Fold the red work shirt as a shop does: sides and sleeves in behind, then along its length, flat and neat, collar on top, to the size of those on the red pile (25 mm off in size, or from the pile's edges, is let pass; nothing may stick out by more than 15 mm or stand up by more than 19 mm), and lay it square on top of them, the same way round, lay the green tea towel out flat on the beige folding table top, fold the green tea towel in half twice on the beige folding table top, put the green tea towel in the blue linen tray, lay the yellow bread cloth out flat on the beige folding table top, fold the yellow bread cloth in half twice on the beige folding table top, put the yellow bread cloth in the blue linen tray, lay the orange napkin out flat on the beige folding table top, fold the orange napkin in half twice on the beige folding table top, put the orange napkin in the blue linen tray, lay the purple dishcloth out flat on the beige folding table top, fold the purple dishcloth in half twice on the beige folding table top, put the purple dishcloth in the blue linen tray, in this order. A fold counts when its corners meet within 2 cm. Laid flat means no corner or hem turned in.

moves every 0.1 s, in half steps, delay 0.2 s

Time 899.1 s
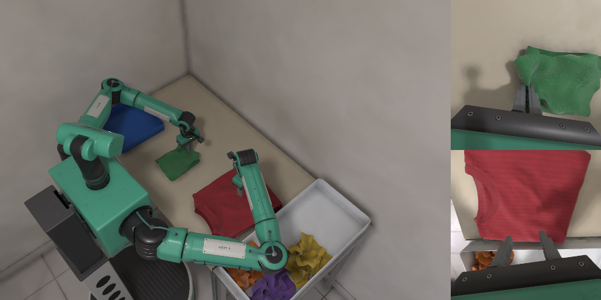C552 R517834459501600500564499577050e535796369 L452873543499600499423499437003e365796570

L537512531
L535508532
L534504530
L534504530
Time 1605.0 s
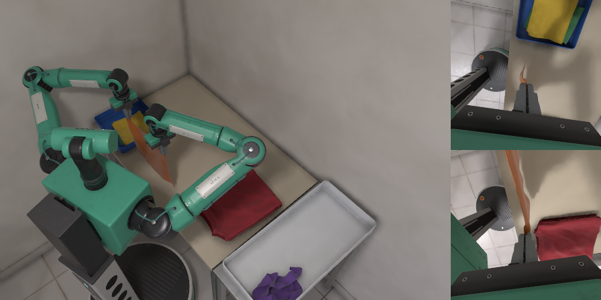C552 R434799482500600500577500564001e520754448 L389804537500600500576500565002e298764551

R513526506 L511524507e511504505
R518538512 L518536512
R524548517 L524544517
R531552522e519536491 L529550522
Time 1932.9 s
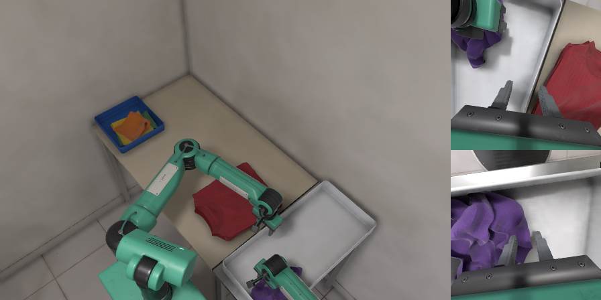C552 R535875378491599510431486571033e592808296 L537839417500600500429500570050e460785469

R484486486488494489500
R481490482491500491500
R483492480493500493503
R483498480495500495500
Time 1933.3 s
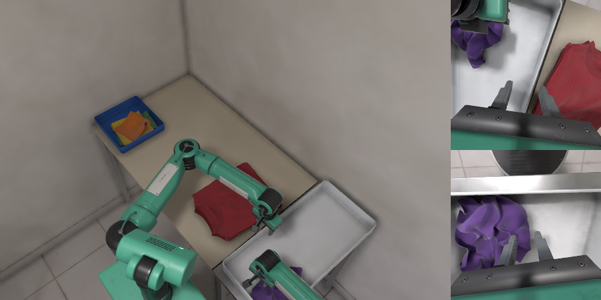C552 R533872376497600503425496566033e591805302 L537839417500600500429500570050e460785469

R484502484498500498495
R486502488
R493500491
hold
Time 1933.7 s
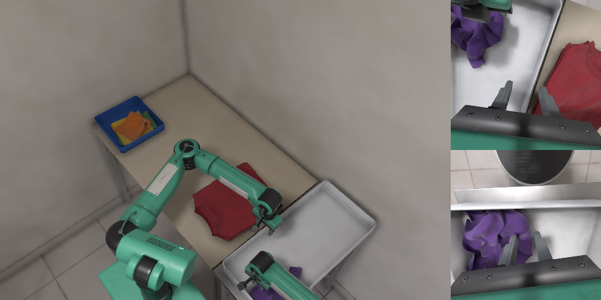C552 R530872372500600500425500566031e591805304 L537839417500600500429500570050e460785469

R498500498
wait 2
R498500498
R498502498
R496508499
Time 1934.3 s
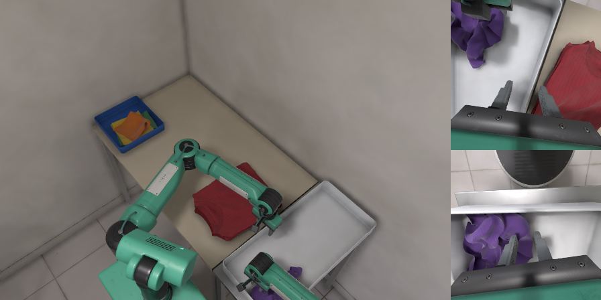C552 R529873372500600500425500566031e591805304 L537839417500600500429500570050e460785469

R496512499
R496516499
R496516499
R494518499
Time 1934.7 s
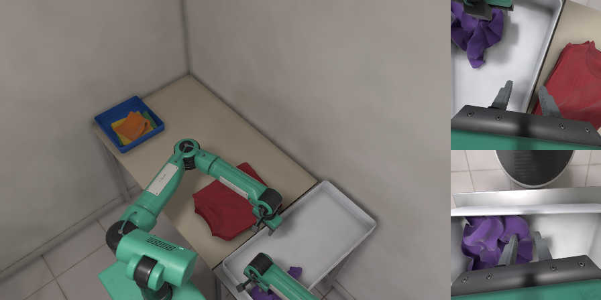C552 R529874372500600500425500566031e591806304 L537839417500600500429500570050e460785469

R496518499
R498516498
R498514498
R498510498
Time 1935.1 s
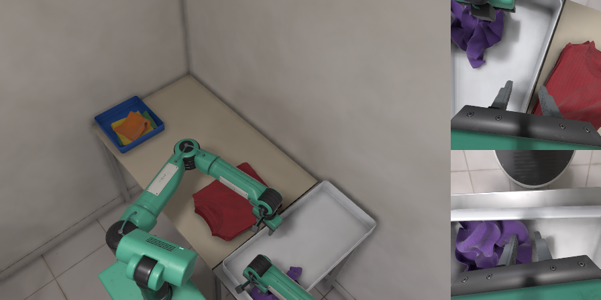C552 R528879372500600500425500567031e590809304 L537839417500600500429500570050e460785469

R498506500
hold
hold
hold
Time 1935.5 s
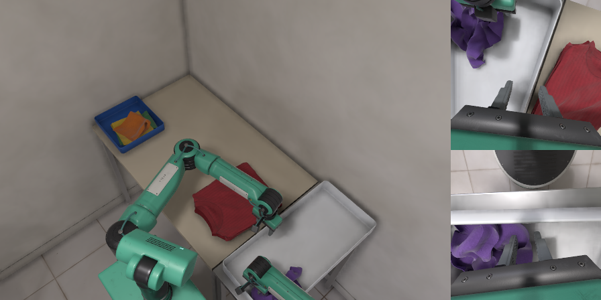C552 R528881372500600500425500566031e590810304 L537839417500600500429500570050e460785469

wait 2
R498498502500500500503
R501498504
R501498506500500500496
R501498506
R501498506500500500492
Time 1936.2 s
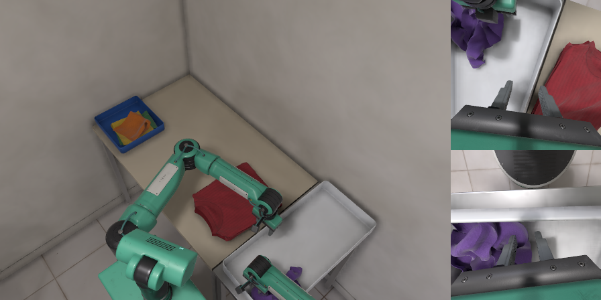C552 R529881372500600500425500567033e590810305 L537839417500600500429500570050e460785469

R501498506
R501498506
R503498508
R503498508
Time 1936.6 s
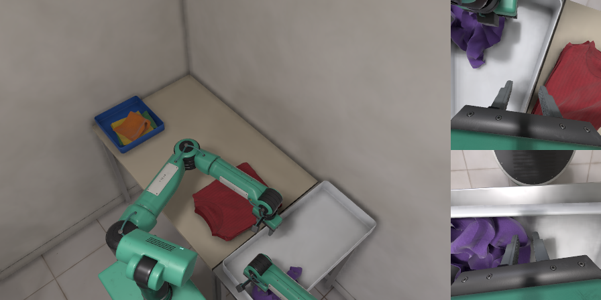C552 R529881374500600500425500567025e590810306 L537839417500600500429500570050e460785469

R503498506
R503498506500500498496
R503498506
R501500506
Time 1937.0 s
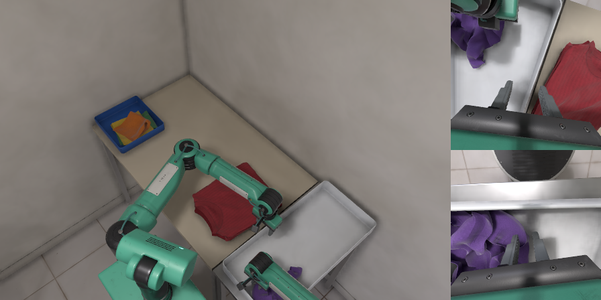C552 R530881375500600500425500566025e589810306 L537839417500600500429500570050e460785469

R501500506
R501498504
R500498502
hold
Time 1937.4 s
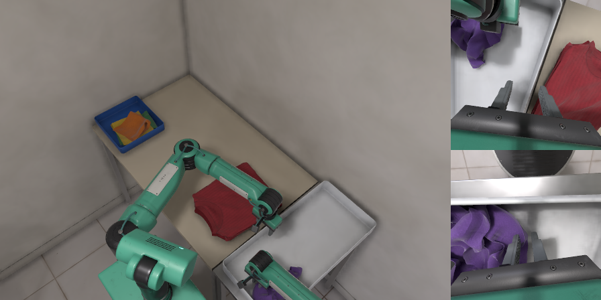C552 R530881377500600500425501566021e589809308 L537839417500600500429500570050e460785469

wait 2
R498498500
hold
R501498504
R501498506
R499498506
R499496506
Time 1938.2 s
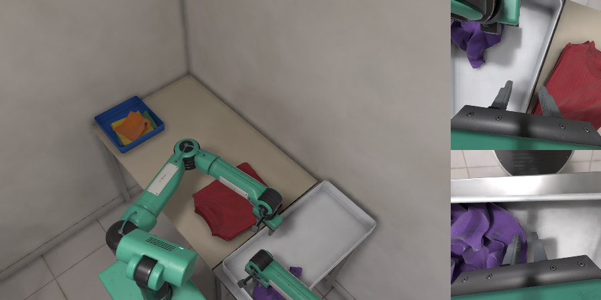C552 R531881378500600500425501566021e589809308 L537839417500600500429500570050e460785469

R501496508
R501496508
R501496508e499492506
R501496508
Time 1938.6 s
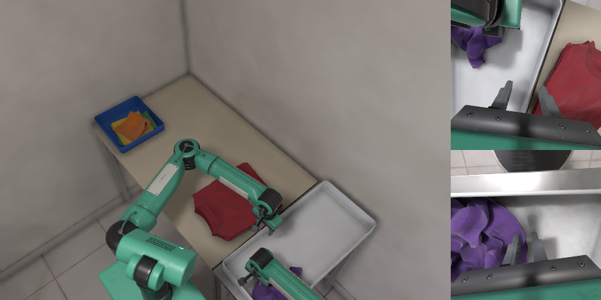C552 R531880379500600500425501566021e589809309 L537839417500600500429500570050e460785469

R501498508
R501500506
R503496508
R503496508
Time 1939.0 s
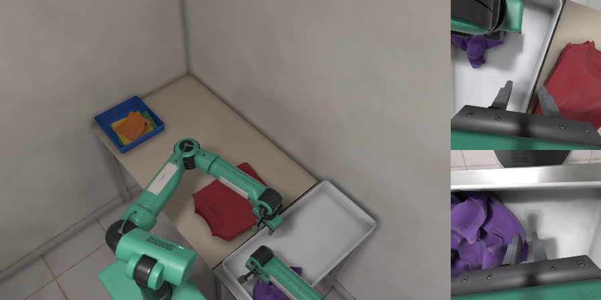C552 R531880381500600500425501566021e589808311 L537839417500600500429500570050e460785469

R501496508
R501498506
hold
R500498500
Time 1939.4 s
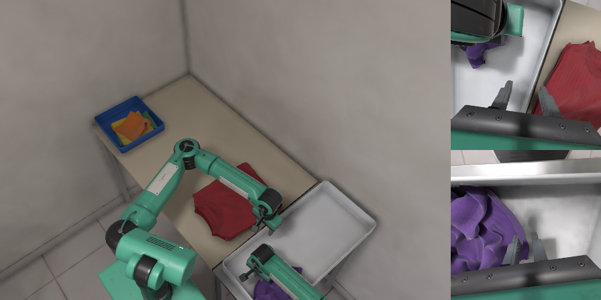C552 R532880383500600500425501566021e588808312 L537839417500600500429500570050e460785469

hold
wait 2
R498502500
R498504500
R498504498
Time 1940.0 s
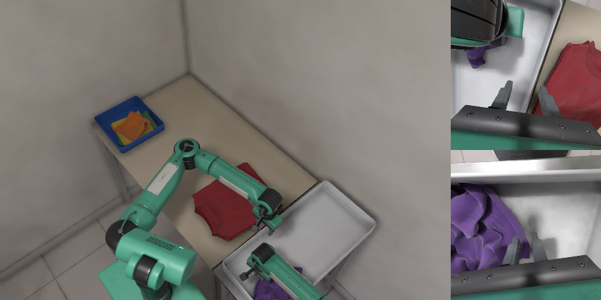C552 R533880384500600500425501566021e588808312 L537839417500600500429500570050e460785469

R498502498
R498502498
hold
hold
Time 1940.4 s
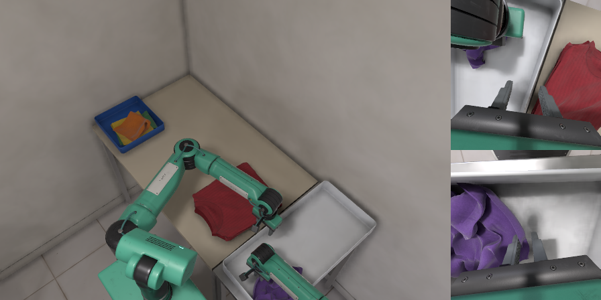C552 R532881384500600500425501566021e588808312 L537839417500600500429500570050e460785469

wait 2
R500498498
R500498498500500500496
R500498498
R500498498500500500496
hold
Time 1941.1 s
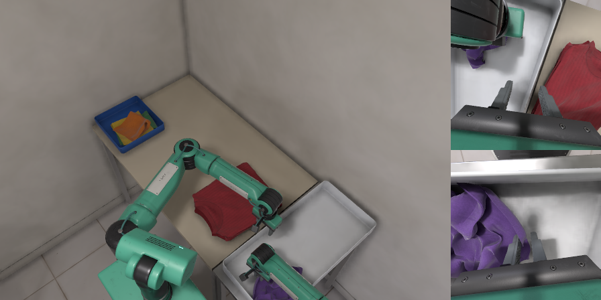C552 R532881384500600500425501566017e588808312 L537839417500600500429500570050e460785469

R500498498500500500496
hold
R500498498500500500497
R502498498
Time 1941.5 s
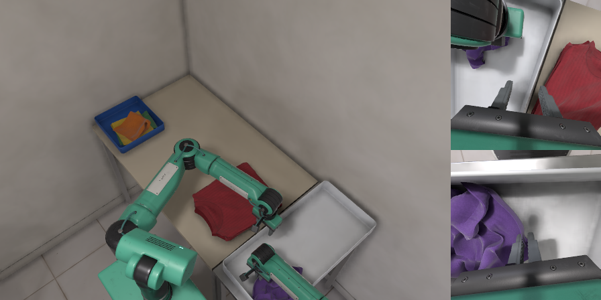C552 R533881383500600499425501566008e588808312 L537839417500600500429500570050e460785469

hold
R500500498
R500500498
hold
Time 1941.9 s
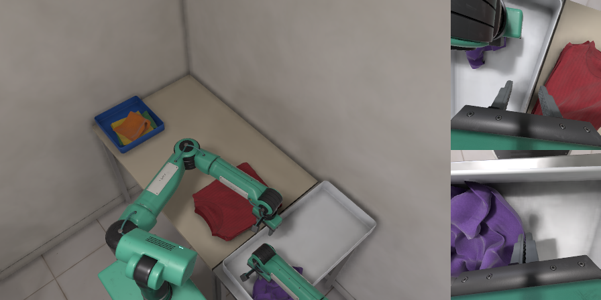C552 R533881383500600499425501566002e588808311 L537839417500600500429500570050e460785469

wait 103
R498496498
R498490498
R498482498
R497476496
R495470497
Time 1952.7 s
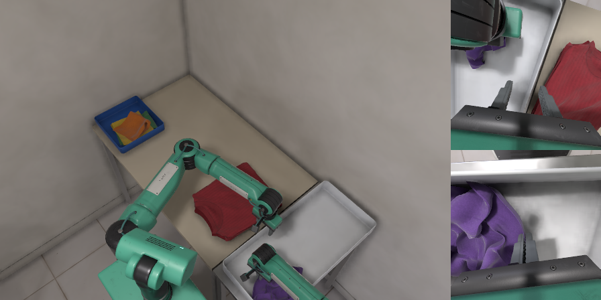C552 R533880383500600499425501567002e588808311 L537839417500600500429500570050e460785469

R495466497
R495464495
R495464495
R493464495
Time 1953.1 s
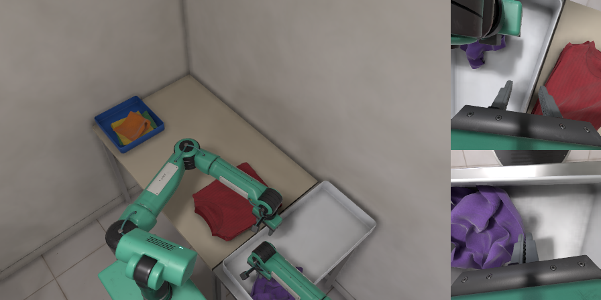C552 R533873382500600500425501566002e589804311 L537839417500600500429500570050e460785469

R493464495
R495468495
R495472497
R495480497
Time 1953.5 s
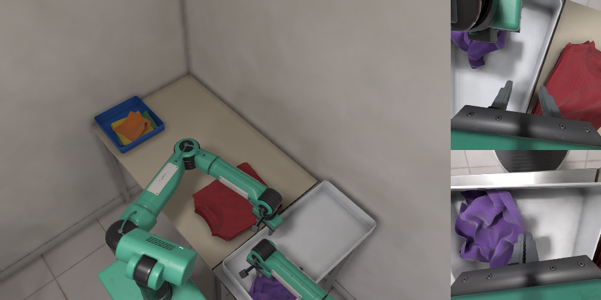C552 R532866382500600500425500566002e590801311 L537839417500600500429500570050e460785469

R496488499
R498494498
hold
hold
